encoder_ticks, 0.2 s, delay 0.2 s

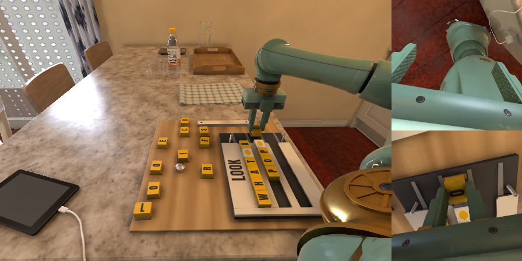R joints 66 97 -53 103 132 -112 -93, 368 -547 63, 0 2 -100, -69 -72 -1, 26. L joints 148 46 -86 114 -96 139 -156, 320 189 315, 0 0 -100, 0 -100 0, 110. Torso joints 276. Base. Head -45 36. Camera 153 -62 407, 57 -57 -59, -71 -71 0
2803,3156,1440,3215,3553,770,993,26,3727,2567,1067,3342,960,3631,274,110,276,0,0,2048,1536,2458

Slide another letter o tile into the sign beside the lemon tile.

2788,3126,1438,3166,3569,749,986,0,3728,2568,1067,3342,960,3631,274,110,276,0,0,2048,1537,2458
